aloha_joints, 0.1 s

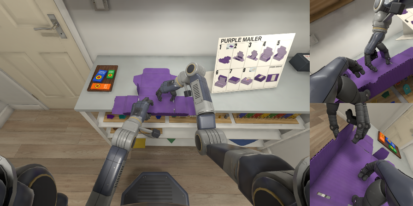R joints -3 40 -1 61 38 -92 -75, 547 -64 817, 1 1 -100, 12 99 1, 44, tips 16 17 124, 24 77 125, 6 77 125, -10 41 66, -22 39 59. L joints 18 -18 -39 114 -13 -32 14, 445 26 860, 46 -27 -85, -86 8 -50, 40, tips 16 -23 124, 24 -78 126, 6 -78 125, -10 -40 66, -21 -39 60. Torso joints 565. Base. Head 0 55. Camera 100 -1 1416, 57 0 -82, 0 -100 0
[0.314, -0.307, -0.677, 1.991, -0.229, -0.563, 0.248, 0.42, 0.016, -0.023, 0.124, 0.024, -0.078, 0.126, 0.006, -0.078, 0.125, -0.010, -0.040, 0.066, -0.021, -0.039, 0.060, -0.052, 0.704, -0.025, 1.066, 0.656, -1.608, -1.301, 0.46, 0.016, 0.017, 0.124, 0.024, 0.077, 0.125, 0.006, 0.077, 0.125, -0.010, 0.041, 0.066, -0.022, 0.039, 0.059, 0.565, 0.000, 0.000, 0.000, 0.001, 0.962]

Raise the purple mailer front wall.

[0.081, -0.311, -0.300, 2.013, 0.284, -0.571, -0.173, 0.45, 0.015, -0.019, 0.124, 0.024, -0.078, 0.126, 0.006, -0.078, 0.125, -0.010, -0.040, 0.065, -0.022, -0.039, 0.060, -0.051, 0.695, -0.026, 1.042, 0.652, -1.593, -1.321, 0.31, 0.015, 0.022, 0.124, 0.024, 0.074, 0.125, 0.006, 0.074, 0.125, -0.010, 0.041, 0.066, -0.021, 0.039, 0.059, 0.564, 0.000, 0.000, 0.000, 0.001, 0.961]
